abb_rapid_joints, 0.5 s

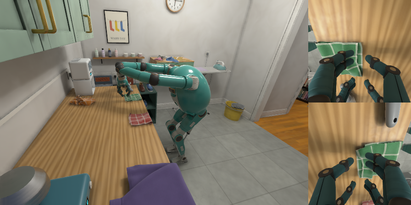R joints 121 33 -68 48 97 -102 -139, 620 -47 941, -11 7 -99, -99 -4 11, 27, tips 0 -23 145, 12 21 147, -12 21 147. L joints 122 34 -73 49 -79 100 42, 619 48 940, -11 -7 -99, 99 -4 -11, 26, tips 0 22 146, 12 -21 147, -12 -21 147. Torso joints 376. Base. Camera 673 1208 1433, -24 -86 -44, -97 25 3
T_ROB_R: MoveAbsJ [121.0,32.6,-68.4,48.0,97.4,-101.9,-138.6], vmax, fine, tool0;
T_ROB_R: g_MoveTo 26.7;
T_ROB_R: Set_thumb [0.0,-22.6,145.2];
T_ROB_R: Set_index [11.5,21.2,146.6];
T_ROB_R: Set_middle [-11.5,21.3,146.7];
T_ROB_L: MoveAbsJ [122.5,33.5,-72.8,49.0,-78.9,100.0,41.6], vmax, fine, tool0;
T_ROB_L: g_MoveTo 26.5;
T_ROB_L: Set_thumb [0.0,22.4,145.6];
T_ROB_L: Set_index [11.5,-21.2,146.5];
T_ROB_L: Set_middle [-11.5,-21.3,146.7];
Set_torso [376.4];
Set_base [0.0,0.0,0.0];

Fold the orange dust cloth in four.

T_ROB_R: MoveAbsJ [123.7,36.3,-70.0,53.6,97.7,-100.8,-136.0], vmax, fine, tool0;
T_ROB_R: g_MoveTo 27.4;
T_ROB_R: Set_thumb [0.0,-23.2,146.0];
T_ROB_R: Set_index [11.5,21.3,146.5];
T_ROB_R: Set_middle [-11.5,21.1,146.6];
T_ROB_L: MoveAbsJ [124.5,37.4,-72.6,55.4,-80.3,99.3,45.1], vmax, fine, tool0;
T_ROB_L: g_MoveTo 26.8;
T_ROB_L: Set_thumb [0.0,22.9,146.1];
T_ROB_L: Set_index [11.5,-21.0,146.6];
T_ROB_L: Set_middle [-11.5,-21.6,147.1];
